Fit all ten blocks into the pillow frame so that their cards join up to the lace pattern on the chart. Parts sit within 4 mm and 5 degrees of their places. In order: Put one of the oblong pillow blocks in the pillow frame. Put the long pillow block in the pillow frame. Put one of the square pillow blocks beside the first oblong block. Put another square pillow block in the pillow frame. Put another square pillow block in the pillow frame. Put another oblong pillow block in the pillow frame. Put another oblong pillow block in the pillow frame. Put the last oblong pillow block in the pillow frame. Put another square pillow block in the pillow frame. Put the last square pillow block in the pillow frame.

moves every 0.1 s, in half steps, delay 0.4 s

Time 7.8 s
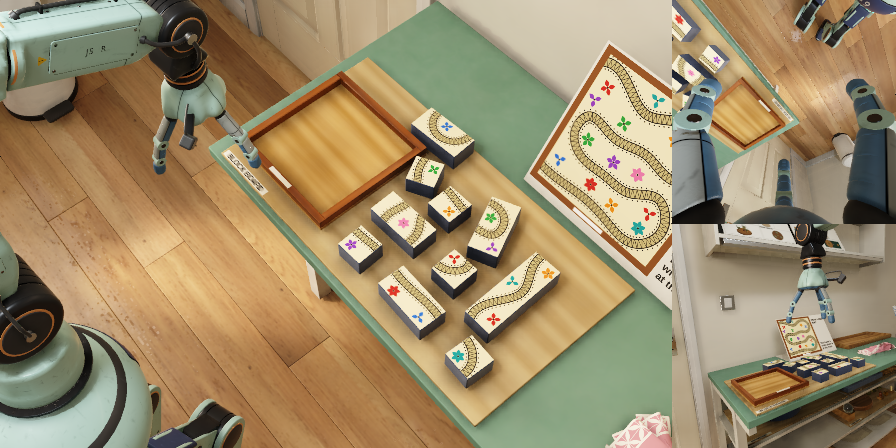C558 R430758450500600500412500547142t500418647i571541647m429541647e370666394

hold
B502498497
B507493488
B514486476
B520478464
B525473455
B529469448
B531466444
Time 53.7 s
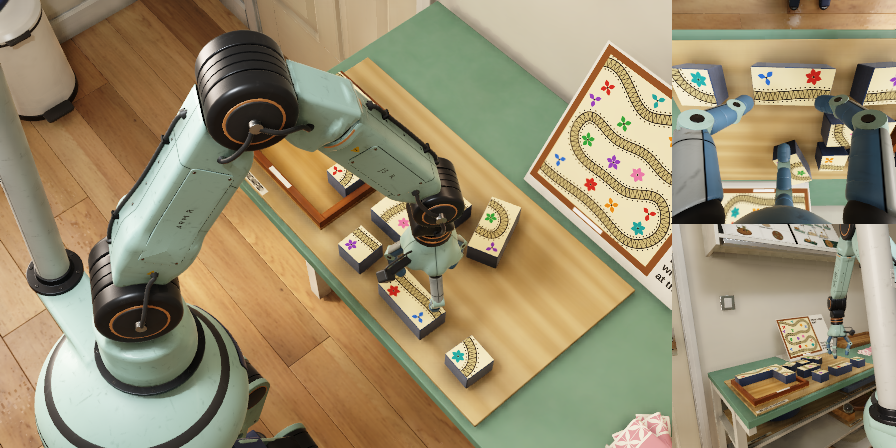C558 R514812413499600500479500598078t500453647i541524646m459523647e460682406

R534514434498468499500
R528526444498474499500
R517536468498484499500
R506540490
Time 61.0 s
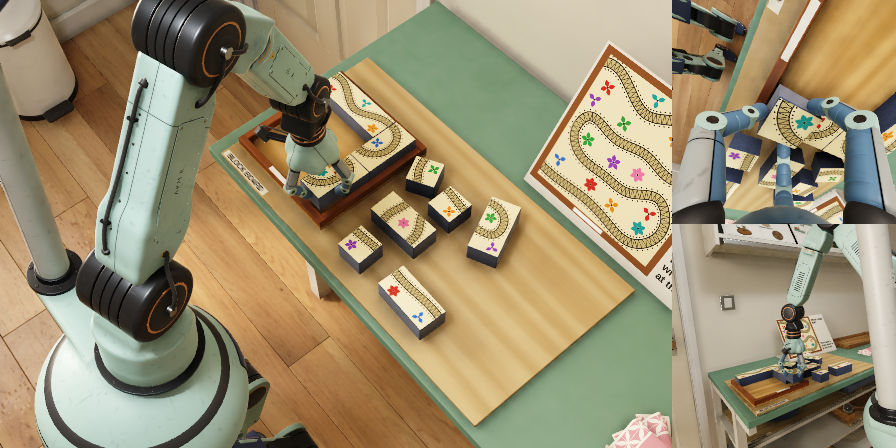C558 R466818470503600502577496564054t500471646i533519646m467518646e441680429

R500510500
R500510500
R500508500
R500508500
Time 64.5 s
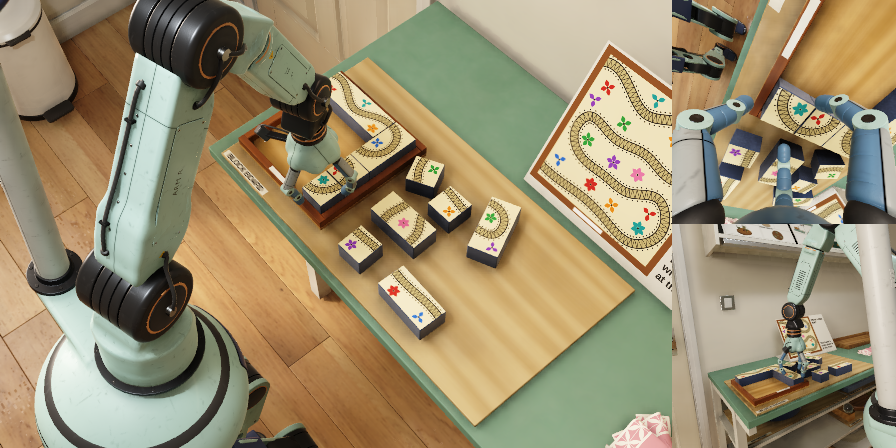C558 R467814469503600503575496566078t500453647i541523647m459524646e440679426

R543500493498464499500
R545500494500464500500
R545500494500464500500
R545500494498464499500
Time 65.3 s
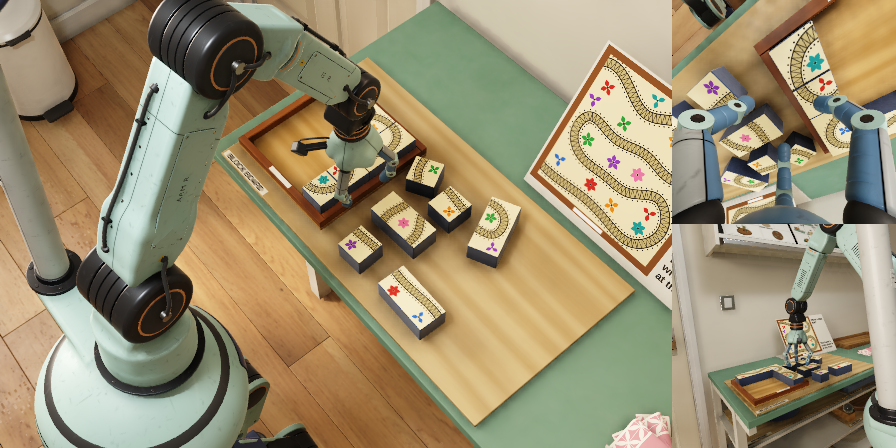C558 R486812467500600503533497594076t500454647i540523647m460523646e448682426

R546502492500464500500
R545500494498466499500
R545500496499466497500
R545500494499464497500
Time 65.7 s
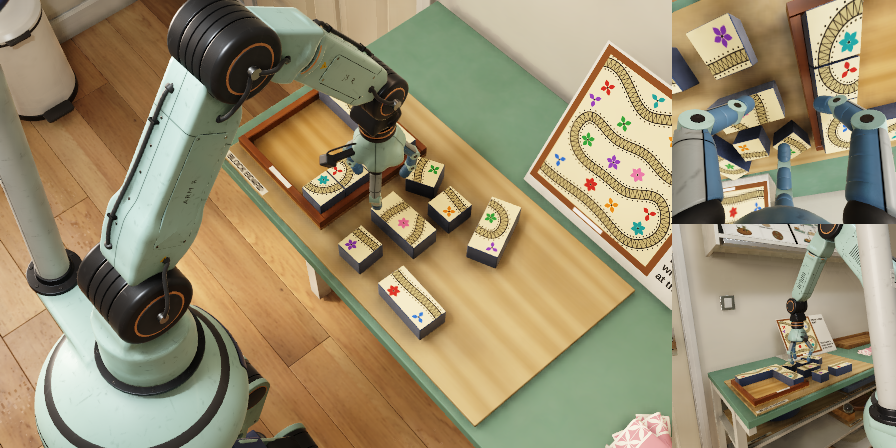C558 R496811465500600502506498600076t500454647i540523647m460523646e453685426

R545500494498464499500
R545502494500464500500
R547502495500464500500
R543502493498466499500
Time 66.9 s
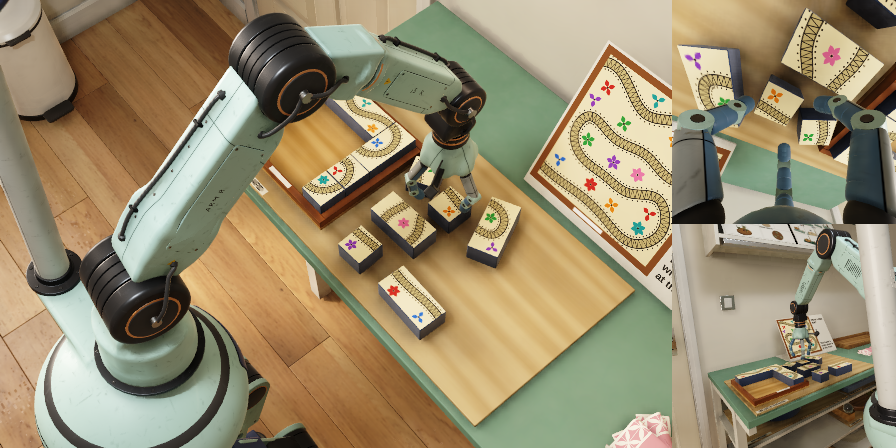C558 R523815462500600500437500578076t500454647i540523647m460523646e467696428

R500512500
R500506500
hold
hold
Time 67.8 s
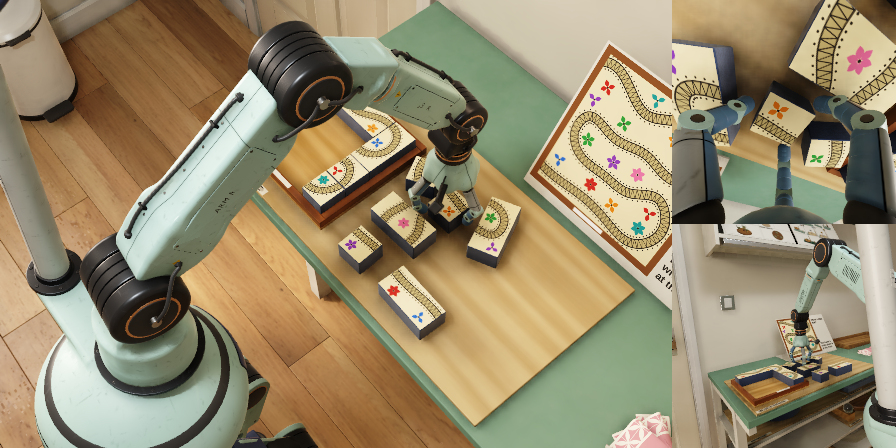C558 R524825462500600500436500577076t500454647i540523647m460523646e471701430

Rt500507497i488494496m512494496
Rt500511495i482491493m518491493
Rm518492494
Rt500511497
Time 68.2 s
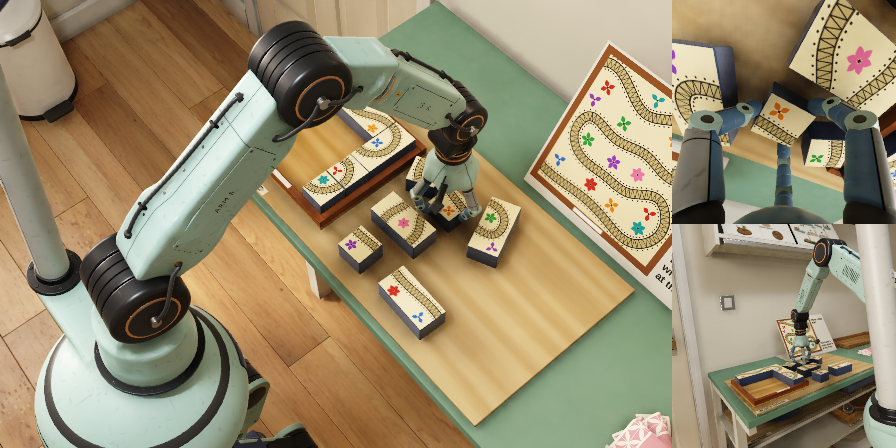C558 R524825462500600500436500577060t500464647i534519648m466519647e471701430

Ri483492495
hold
Rm517493495
R500494500
R500488500
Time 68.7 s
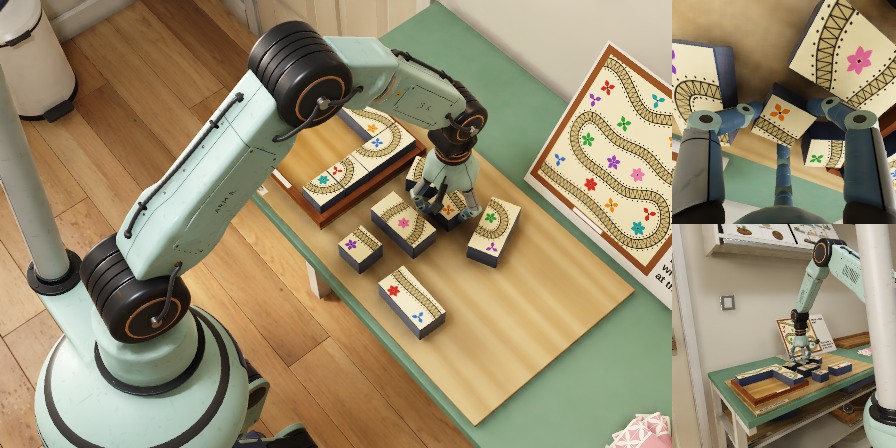C558 R524825462500600500436500577058t500465646i533518646m467518646e471701430

R500476500
R500466500
R501456498
R499450497i482493495m518494495
R496446500500504500500
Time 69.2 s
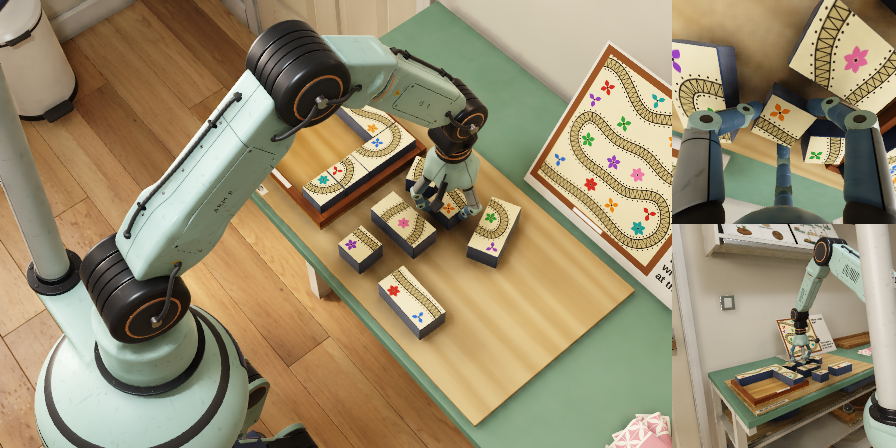C558 R524823462500600500436500577058t500465646i533518646m467518646e470700429

R492448503500512500500
R483466506500522500500
R475486509500532500500
R472498511499538502500
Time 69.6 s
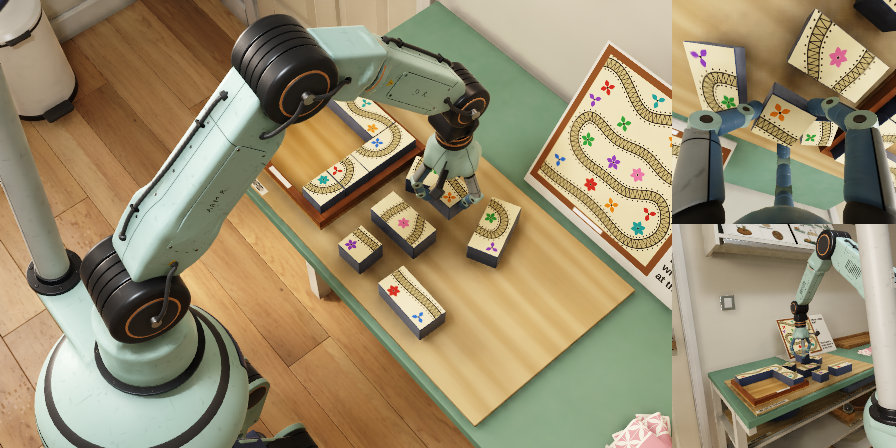C558 R523811462500600500437500578058t500465646i533519646m467519646e465694426

R475498509500538500500
R474500507500538500500
R473500509500538500500t500509497i481494494
R472500511499538502500
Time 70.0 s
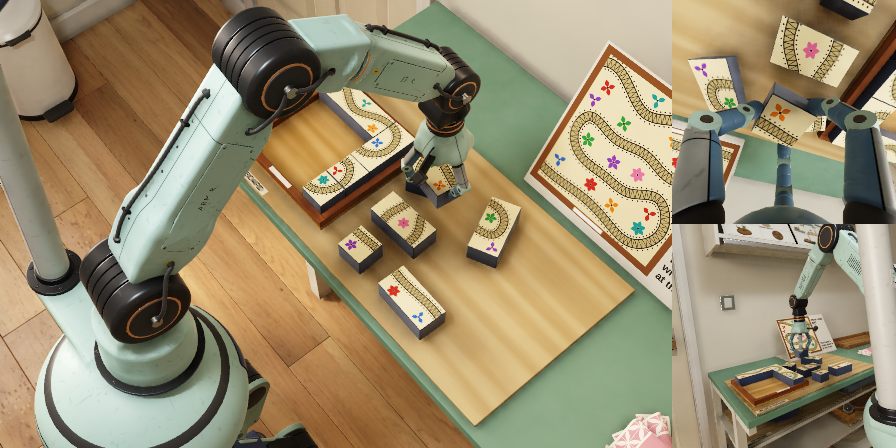C558 R518807463500600500456500590058t500465646i533519646m467519646e461690426

R473498509502538501500
R473500509502536501500
R473500509500536500500
R473500509499538502500
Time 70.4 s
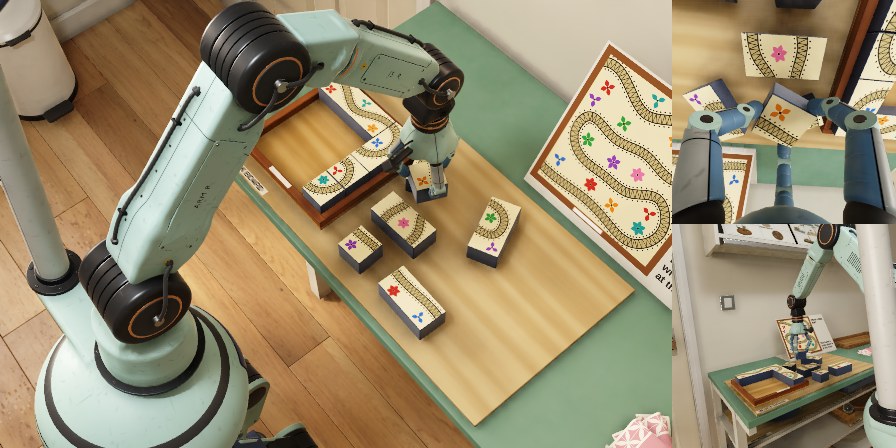C558 R513807465500600500484500599058t500465646i533519646m467519646e458688426

R473500509500538500500t500509498m519494494
R473500509500538500500
R472500511500538500500
R472500511500538500500
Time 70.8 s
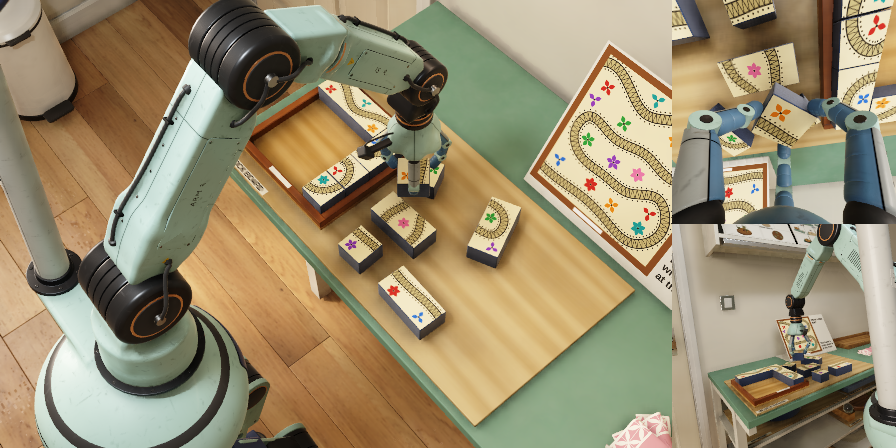C558 R507807467500600500512500599058t500465646i533519646m467519646e455686427

R473500509500536500500
R473500509502538501500
R473500509502538501500
R474500507500536500500
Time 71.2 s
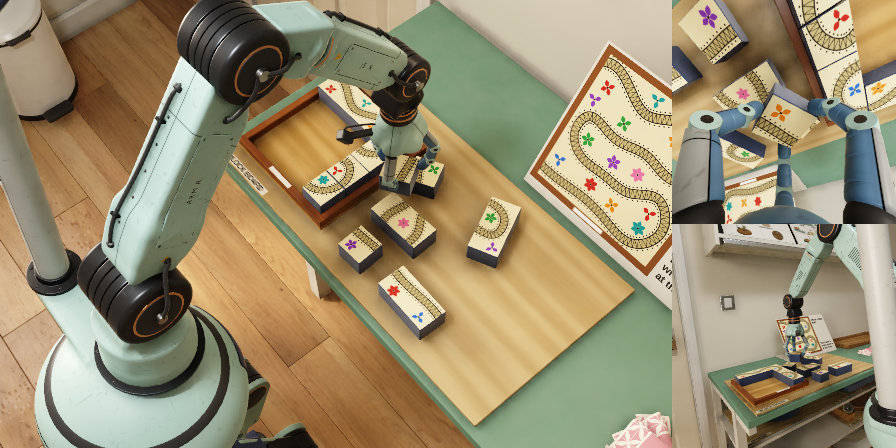C558 R501807469500600500540500592058t500466646i533519646m467520646e452685427

R474500507499536502500
R473500509499538502500
R475500509500538500500t500507498i480494494m519494494
R475498509500538500500
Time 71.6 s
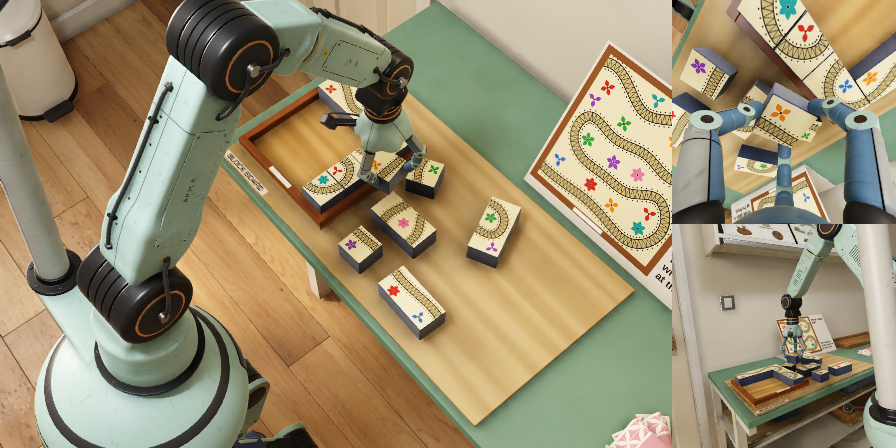C558 R495807471501600500565499576058t500466646i533519646m467520646e450683427

R472498511500538500500
R472500511500538500500
R473500509500536500500
R473500509500538500500
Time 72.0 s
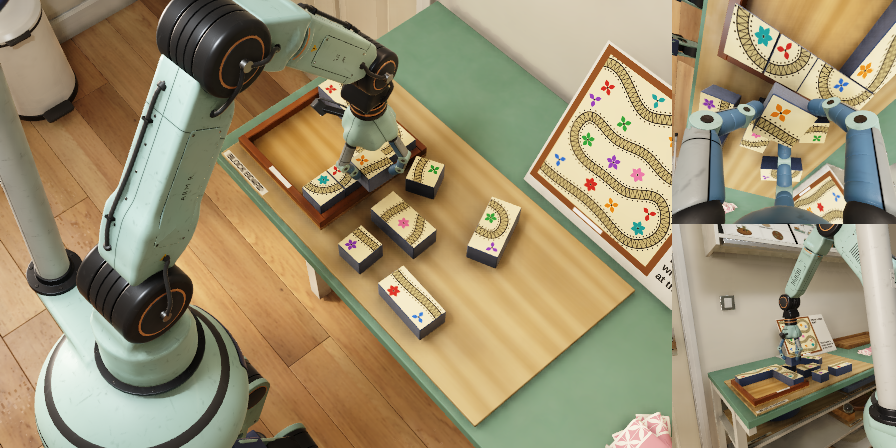C558 R489807473500600500584500555058t500466646i533520646m467520646e447682428

R473500509502538501500
R473500509502536501500
R473500509500538500500
R473500509500538500500
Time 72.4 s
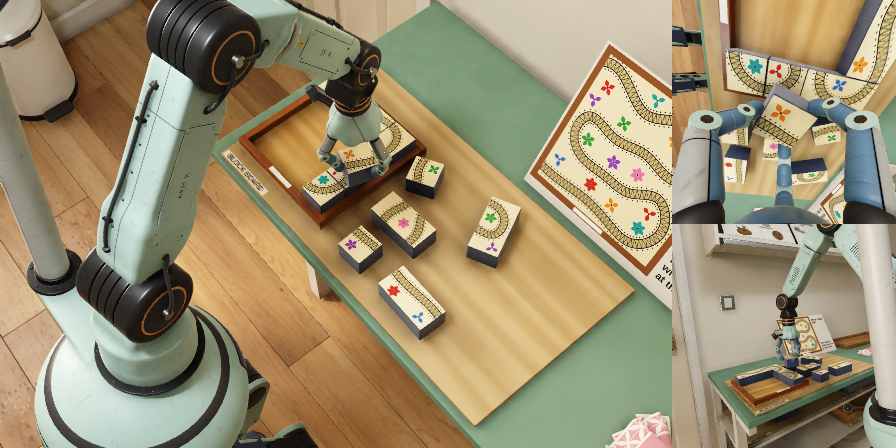C558 R484807475501600500595499532058t500466646i533520646m467520646e445682428

R473500509500538500500
R473500509500536500500
R471500508500538500500
R473500509500538500500
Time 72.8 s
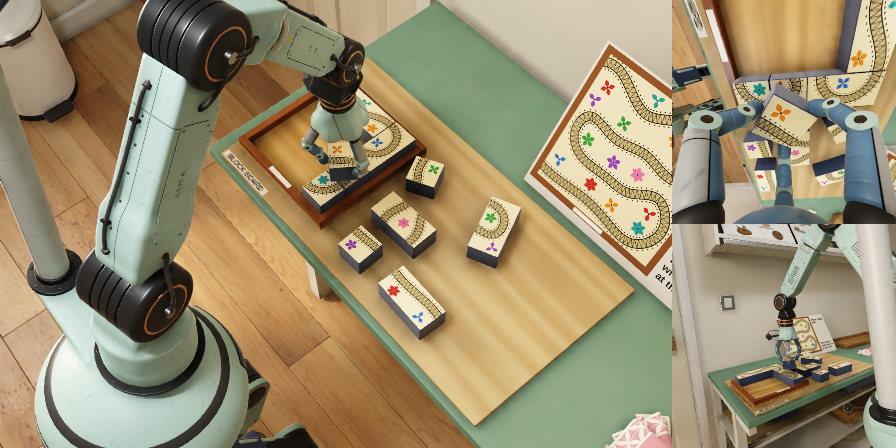C558 R477807477501600500600499503058t500466646i533520646m467520646e443681428

R472500511499538502500
R472500511499538502500
R473498509500538500500
R473498509500536500500
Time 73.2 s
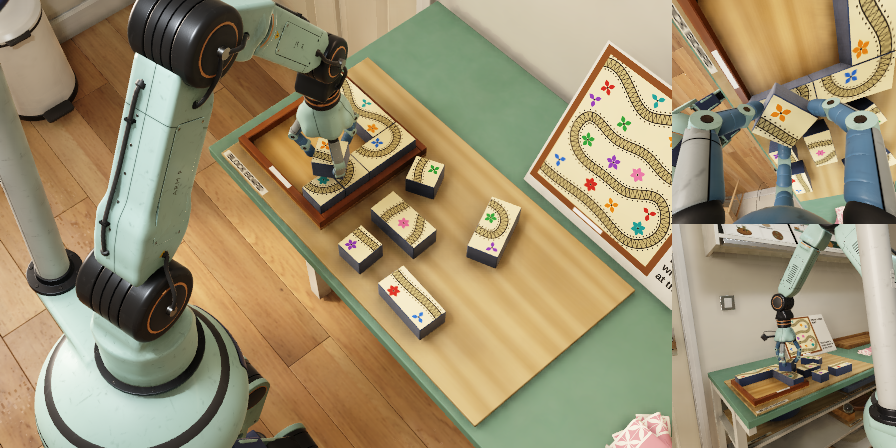C558 R471807479501600500596499471058t500466646i533520646m467520646e440680429

R473500509500536500500
R475502509500538500500t500506499i480495494m520495494
R475504509500536500500
R478520506500528500500
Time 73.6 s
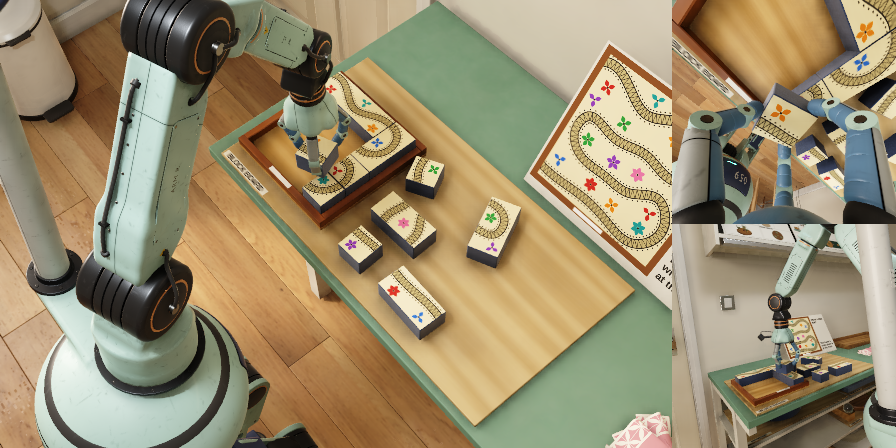C558 R464806481501600499584499445058t500466646i533520646m467520646e437679430

R486536503500520500500
R495540502
R499536502
R500526500
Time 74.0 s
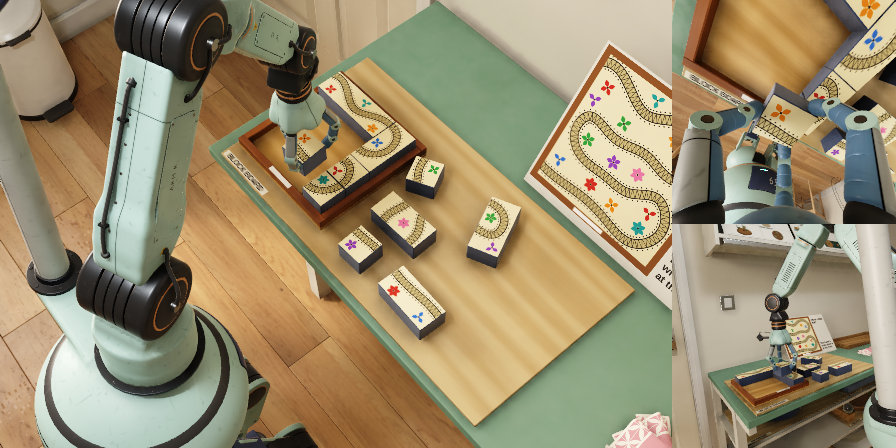C558 R460807482501600499568499427059t500466646i533520646m467520646e436679430

R500516500
R500508500
hold
Rm519496494
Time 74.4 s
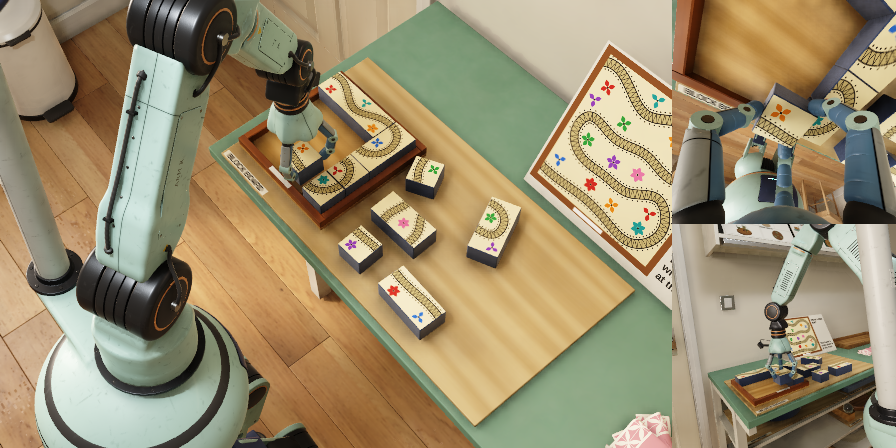C558 R458816483500600499564499423059t500466646i533520646m467520646e438683436

hold
Rt500505498
Rm520495494
hold
R500504500502502501500t500505499m520495495
R500508500
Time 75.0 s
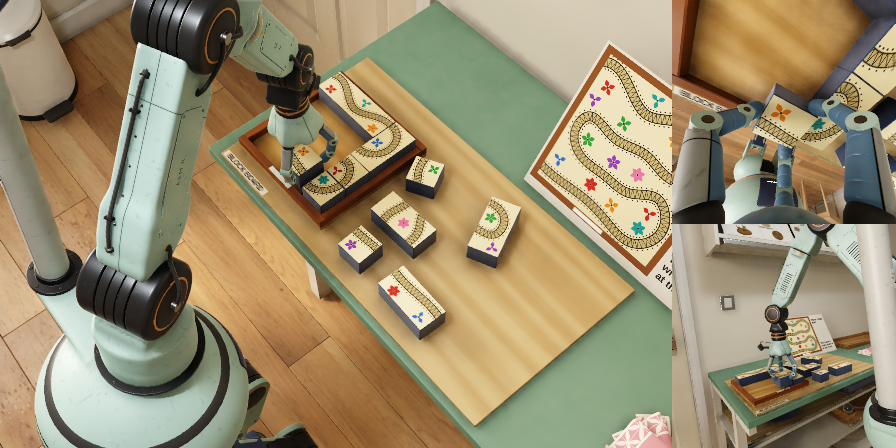C558 R458817483501600499564499423059t500466646i533520646m467520646e439684437

R498510499503502499500
R498512499i480495494
R500512500
R500512500
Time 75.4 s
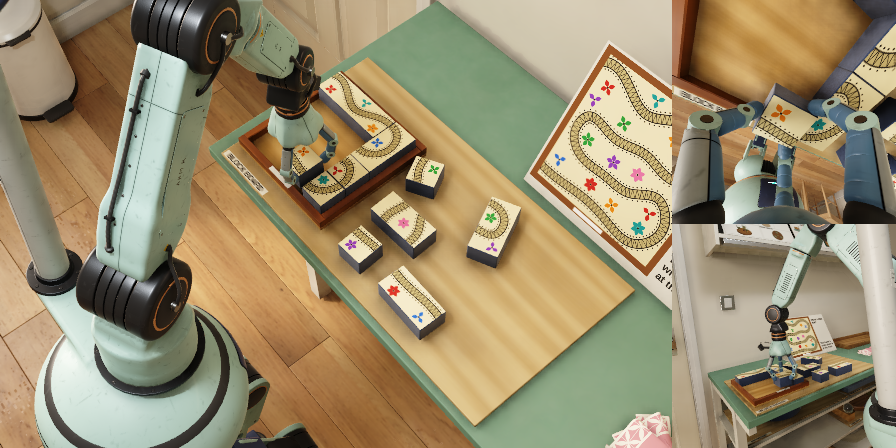C558 R458818483500600500563500422059t500466646i533520646m467520646e439684437

R500510500
R501510498
R500508500
R500506500
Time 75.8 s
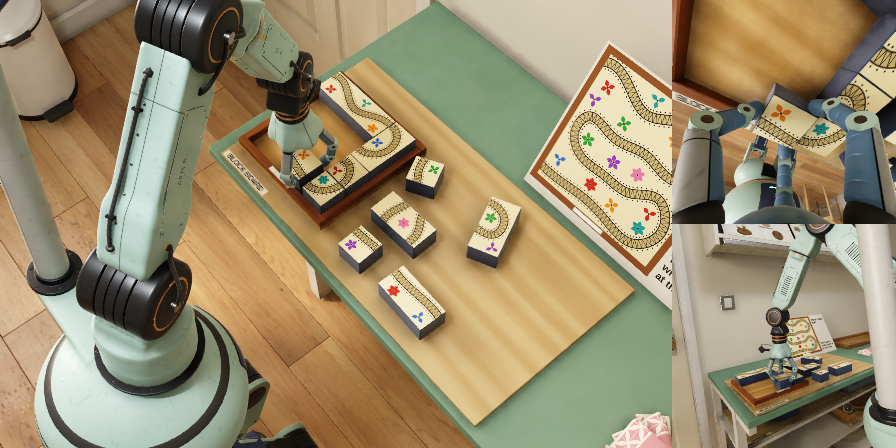C558 R458821483501600501562500422059t500466646i533520646m467520646e440685439

R500504500
R498504499
R496502499
hold
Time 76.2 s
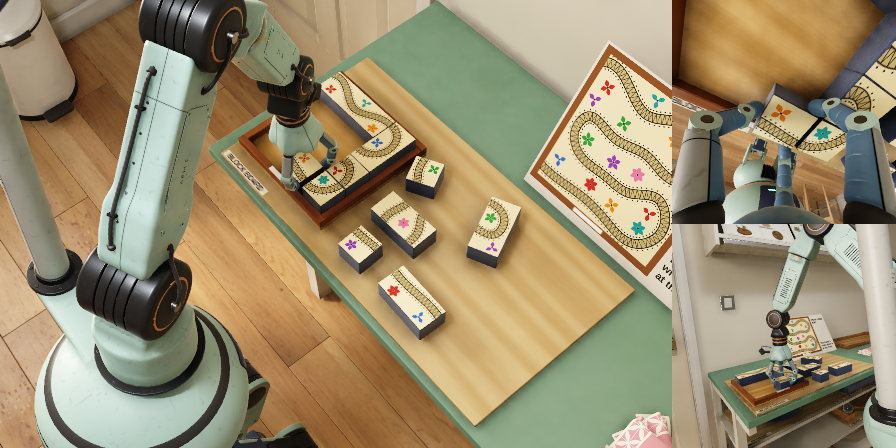C558 R458822483501600500563500422059t500466646i533520646m467520646e440686440

R498500499
hold
hold
hold
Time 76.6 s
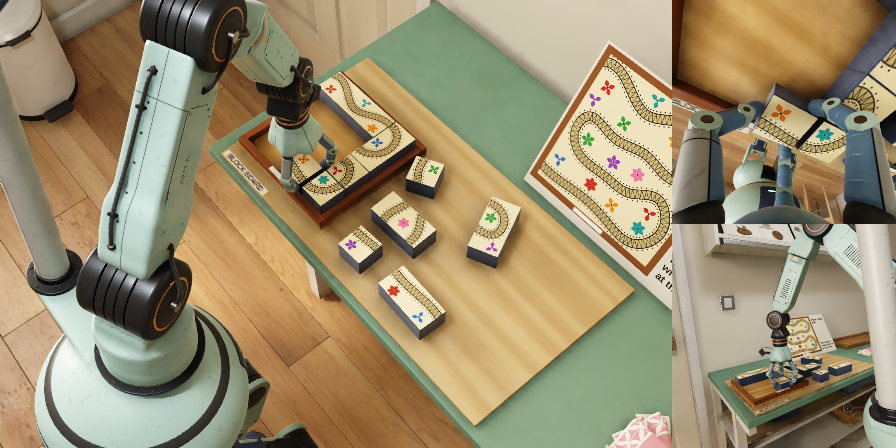C558 R458823483501600501563500422059t500466646i533520646m467520646e440686440

Rt500502500i490497498m510498498
Rt500499500i499500500m501500500
Rt500498500i502501500m498501500
Rt500496500i503502500m497502500
Rt500491500i505503500m494503500
Ri505503500m494503500
Ri503501500m497501500
Ri501500500
Rm501499500
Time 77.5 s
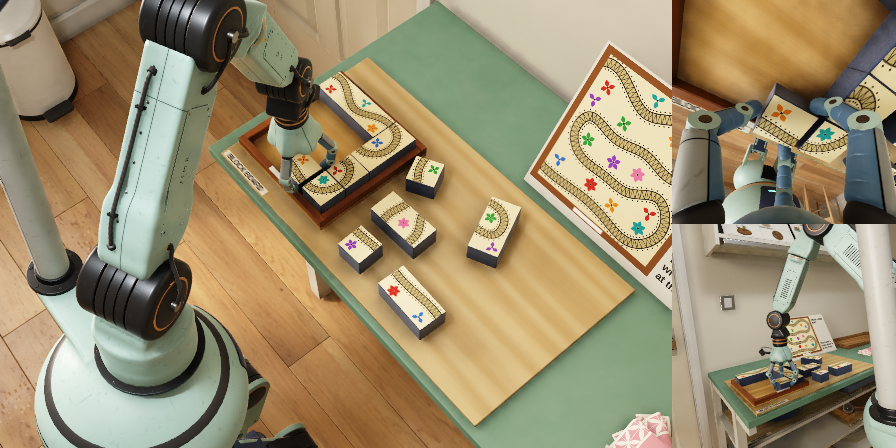C558 R458823483501600501563500422067t500461646i537522647m463522646e440686440

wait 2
R501496498
R501490498
R500482500
R500474500
R501466498
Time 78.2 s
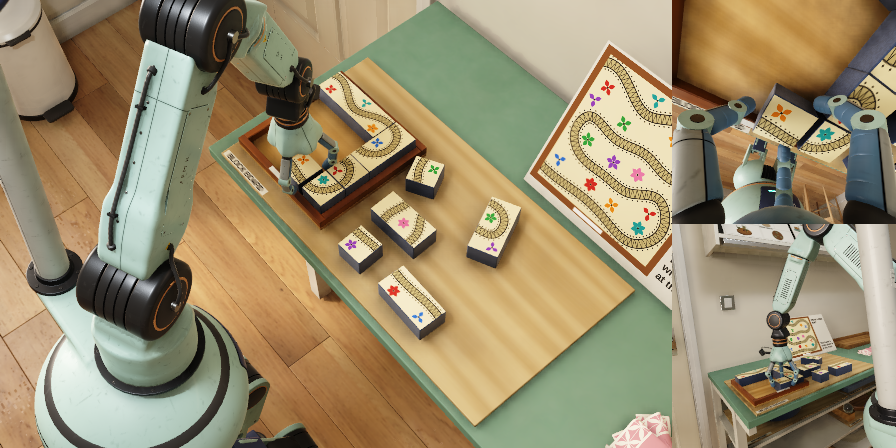C558 R458823483501600501563500422075t500456646i539523647m461523646e440686440

R504460495499504502500t500493500i505503500m495503500
R514468480499514502500t500488500i509505500m491505500
R523478464500524500500
R530488451500532500500
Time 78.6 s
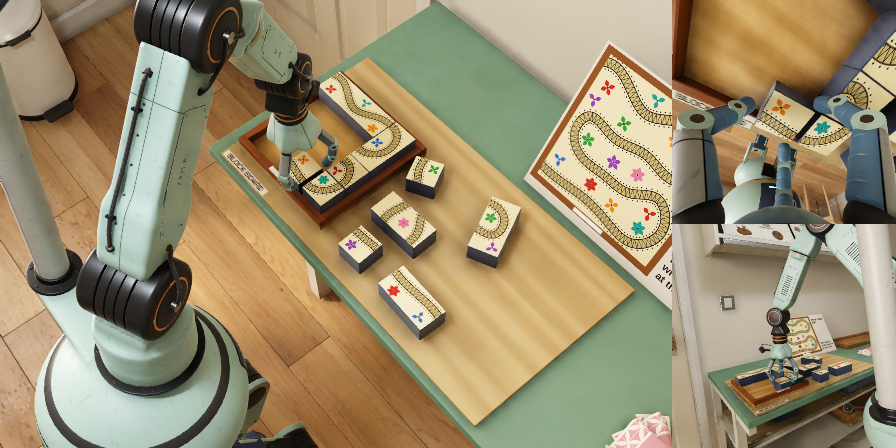C558 R458818482501600501562500422074t500456646i539523647m461523646e438683436

R534494445500536500500
R534498445498536499500
R534500445498536499500
R534502445498536499500
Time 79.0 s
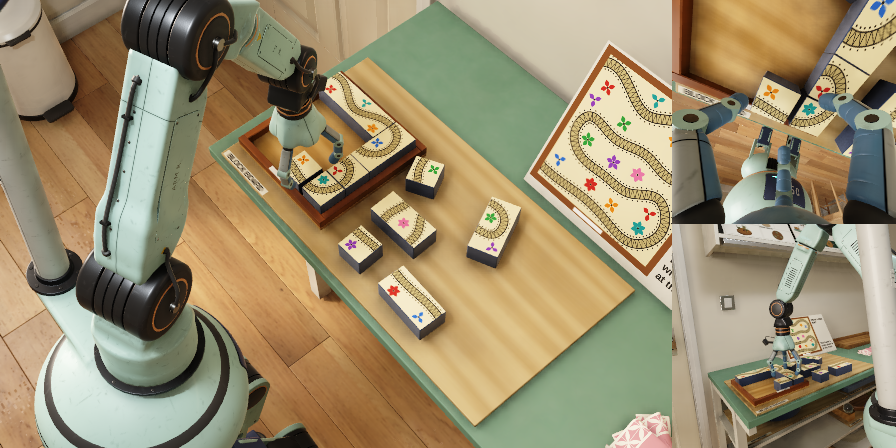C558 R461812477500600501552500414093t500445646i547527647m453527646e438679429

R536502447500536500500
R536500445500536500500
R534500445498536499500
R534500447498536499500
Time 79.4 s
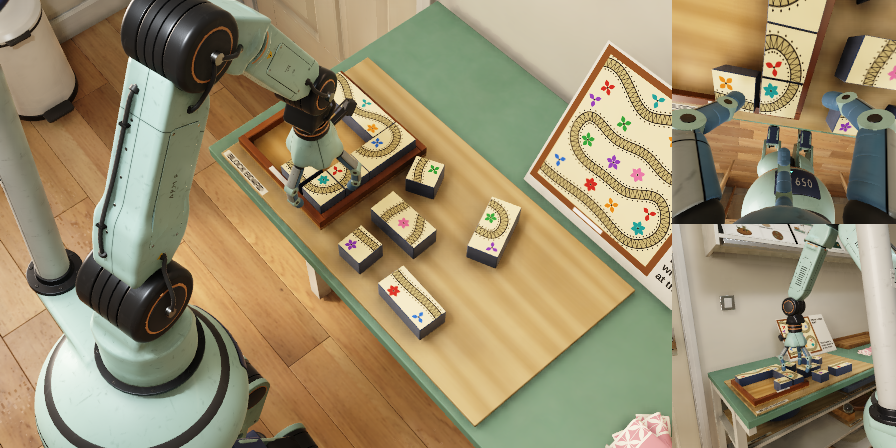C558 R469812465500600501526500403096t500444646i548528647m452528646e440677423

R534500447498536499500
R534500445498536499500
R534500445500536500500
R534500447500536500500
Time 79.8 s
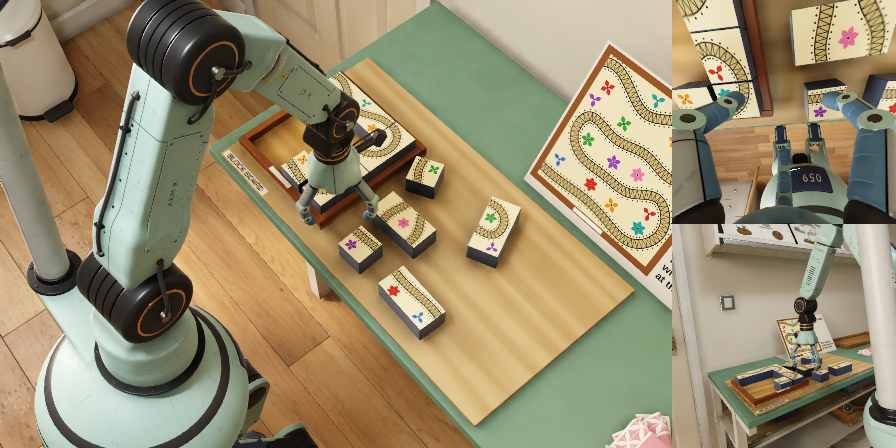C558 R477812452500600500498500400096t500444646i548528647m452528646e443676419

R534500445498538499500
R534500447498536499500
R534500447498536499500
R534500445498536499500
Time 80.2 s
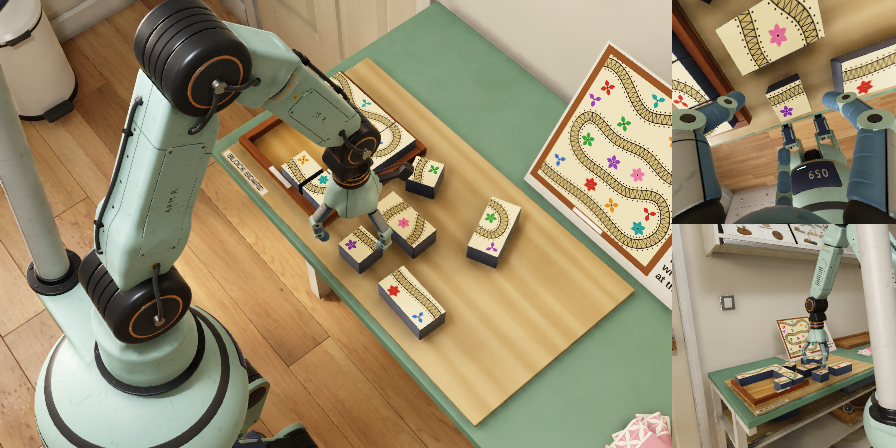C558 R485812441500600501471501404096t500444646i548528647m452528646e445676414

R536502445498536499500
R536502445500536500500
R533504448500534500500
R528514455498530499500
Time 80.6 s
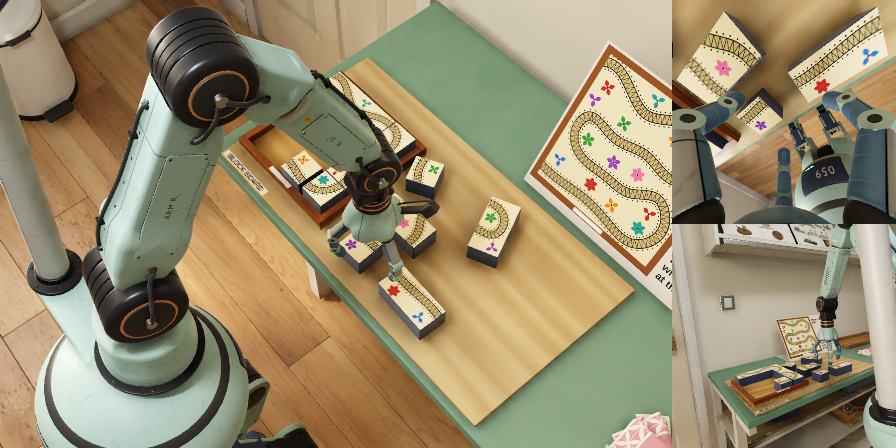C558 R492812429500600500445500416096t500444646i548528647m452528646e448677410

R522528466498524499500
R512538481498512499500
R502540494
R501538498
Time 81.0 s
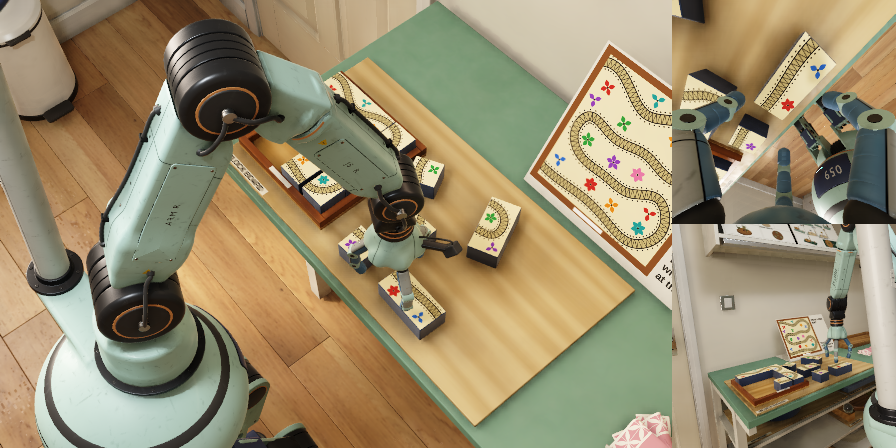C558 R500813417500600501425500434096t500444646i548528647m452528646e453678407

R500532500
R500520500
R500512500
hold
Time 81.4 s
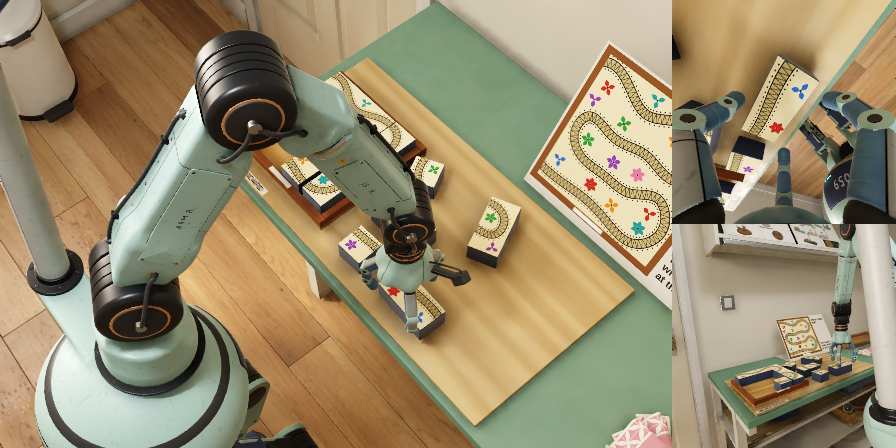C558 R502820414500600500420500440096t500444646i548528647m452528646e459682407

R500502500500502500500
hold
hold
Rt500506500i496497500m505497500
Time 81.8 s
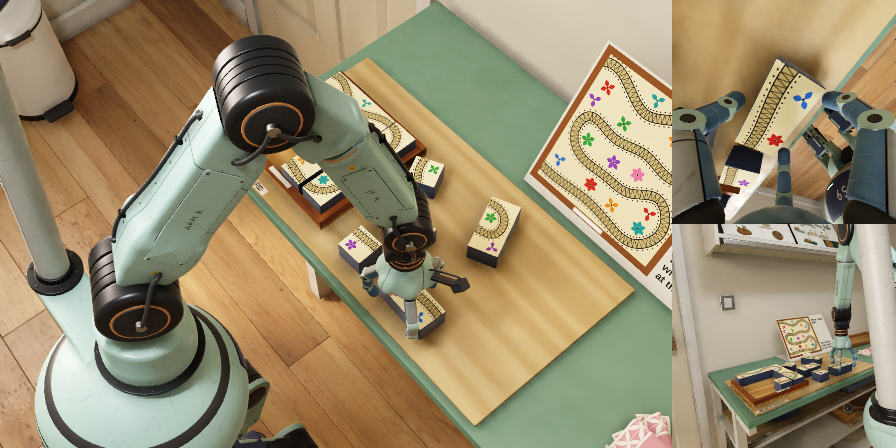C558 R502825414500600500420500440096t500444646i548528647m452528646e463685408

hold
Ri496497500
Rt500505500i496498500m505497500
Rt500505500i495498500m505497500
